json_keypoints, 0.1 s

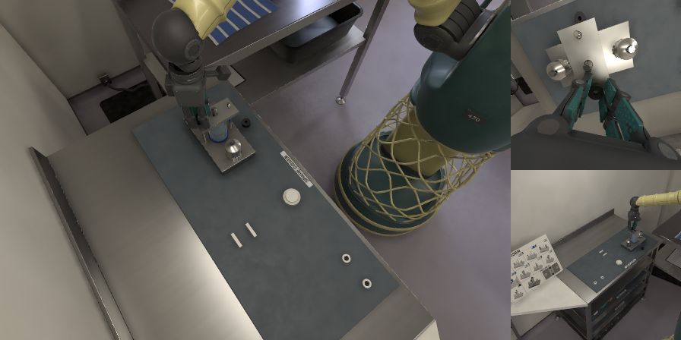R 753 -535 157, 0 0 -100, 75 67 0, 23. Camera 995 -165 755, -34 -26 -90, -64 76 2
{"arm": {"points": [753.0, -535.2, 276.9, 737.2, -549.6, 156.9, 769.4, -520.8, 156.9]}}

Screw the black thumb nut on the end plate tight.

{"arm": {"points": [752.8, -535.0, 277.3, 743.3, -538.0, 157.3, 762.8, -532.1, 157.3]}}
